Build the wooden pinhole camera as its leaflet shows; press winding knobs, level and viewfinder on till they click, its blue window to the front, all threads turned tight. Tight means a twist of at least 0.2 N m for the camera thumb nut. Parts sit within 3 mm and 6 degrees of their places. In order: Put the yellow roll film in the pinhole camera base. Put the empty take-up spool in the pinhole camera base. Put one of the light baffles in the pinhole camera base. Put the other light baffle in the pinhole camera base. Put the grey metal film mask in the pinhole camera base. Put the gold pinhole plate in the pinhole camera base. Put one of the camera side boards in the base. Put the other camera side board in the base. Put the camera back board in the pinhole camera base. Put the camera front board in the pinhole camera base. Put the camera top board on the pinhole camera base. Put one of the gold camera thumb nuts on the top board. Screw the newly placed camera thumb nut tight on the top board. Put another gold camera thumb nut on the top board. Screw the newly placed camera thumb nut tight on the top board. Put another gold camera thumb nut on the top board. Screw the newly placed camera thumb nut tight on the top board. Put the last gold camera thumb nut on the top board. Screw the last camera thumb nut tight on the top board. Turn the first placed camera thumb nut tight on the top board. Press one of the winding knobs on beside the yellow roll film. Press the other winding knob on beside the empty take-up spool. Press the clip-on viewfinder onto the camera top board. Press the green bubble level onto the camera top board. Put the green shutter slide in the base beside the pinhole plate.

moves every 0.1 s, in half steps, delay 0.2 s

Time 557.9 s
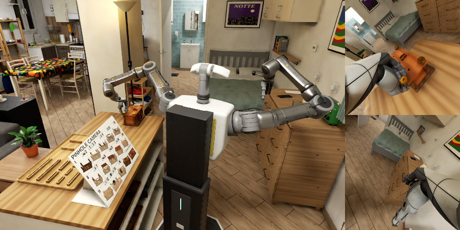C524 R650617587500600500549500587104t509490633i525612635m507613635r489613631e688604504 L403669633500600500458500409021t516468634i526430635m507430636r488453560e461586632

L503498498501394502500t500501500r500501505e599490519
L503498498500394503500r500501506
L503498498498394501500r500501506
L503496498498396501500r501501505e612508507
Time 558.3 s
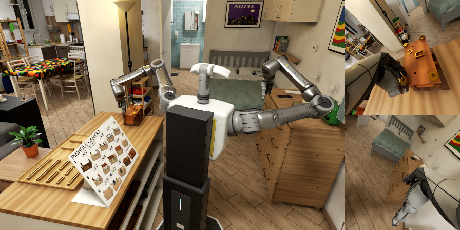C524 R651617587500600500549500587104t509490633i525612635m507613635r489613631e688604504 L404669633501600501531500405027t515470634i526428635m507427636r488454562e476583635

L504498499498400501500r501502504
L503498500498408501500
L498498501497420502500r500501502
L497498502497428502500
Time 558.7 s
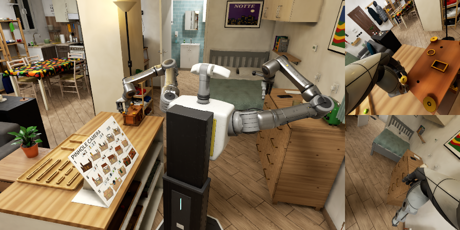C524 R651617587500600500549500587104t509490633i525612635m507613635r489613631e688604504 L404669632502600501587499450027t515471634i526428635m507427636r489456570e496583636

L498498504497430502500
L500500503497424502500
L498502501497414502500
L497502500497406500500
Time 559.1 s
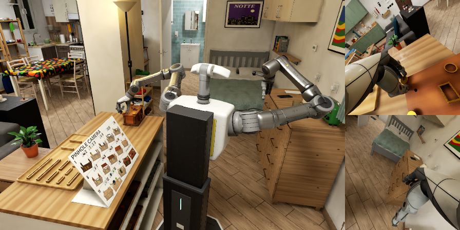C524 R651617587500600500549500587104t509490633i525612635m507613635r489613631e688604504 L404669633501600502600499502027t515471634i526428635m507427636r489457571e509594638

L497502500497400500500e465590510
L496500498499394498500
L498500497499394498500
L498498497498394497500e408512508
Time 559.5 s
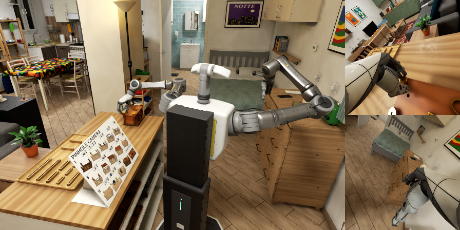C524 R651617587500600500549500587104t509490633i525612635m507613635r489613631e688604504 L404669633500600501578499562027t515471634i526428635m507427636r489457572e510618640

L496498498498394497500
L496496498499418496500e415486501
L498498497500456497500
hold
